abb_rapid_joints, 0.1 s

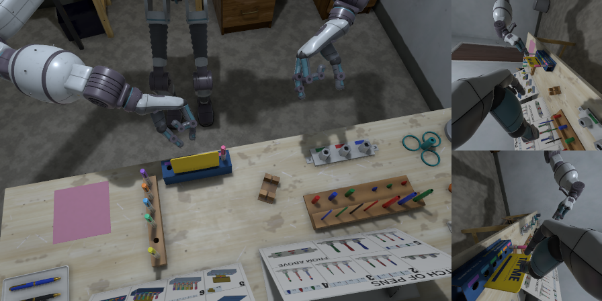R joints 103 39 -77 111 91 -38 -71, 699 98 171, 58 41 -70, -51 86 8, 7, tips 22 39 153, 24 78 155, 9 54 91. L joints -13 73 57 127 93 -48 -69, 603 470 273, 74 21 -64, -27 96 0, 61, tips 21 -2 153, 21 -114 154, 8 -54 93. Torso joints 399. Base. Camera 1138 203 987, -44 1 -90, 1 100 1
T_ROB_R: MoveAbsJ [103.0,39.1,-77.4,111.1,91.3,-38.2,-70.8], vmax, fine, tool0;
T_ROB_R: g_MoveTo 6.9;
T_ROB_R: Set_thumb [21.7,38.6,153.1];
T_ROB_R: Set_index [23.6,78.0,154.6];
T_ROB_R: Set_middle [8.9,53.8,91.0];
T_ROB_L: MoveAbsJ [-13.5,73.5,56.5,127.1,92.9,-47.6,-69.3], vmax, fine, tool0;
T_ROB_L: g_MoveTo 61.4;
T_ROB_L: Set_thumb [21.0,-2.2,153.0];
T_ROB_L: Set_index [21.1,-113.7,154.3];
T_ROB_L: Set_middle [8.4,-54.4,92.8];
Set_torso [399.4];
Set_base [0.0,0.0,0.0];

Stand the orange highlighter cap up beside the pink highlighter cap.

T_ROB_R: MoveAbsJ [101.8,45.1,-74.4,109.9,100.8,-41.2,-81.7], vmax, fine, tool0;
T_ROB_R: g_MoveTo 6.8;
T_ROB_R: Set_thumb [22.4,38.1,153.1];
T_ROB_R: Set_middle [8.9,53.9,92.2];
T_ROB_L: MoveAbsJ [-13.5,73.6,56.5,127.0,92.8,-47.6,-69.2], vmax, fine, tool0;
T_ROB_L: g_MoveTo 61.7;
T_ROB_L: Set_thumb [20.8,-2.1,153.0];
T_ROB_L: Set_middle [8.4,-54.4,92.9];
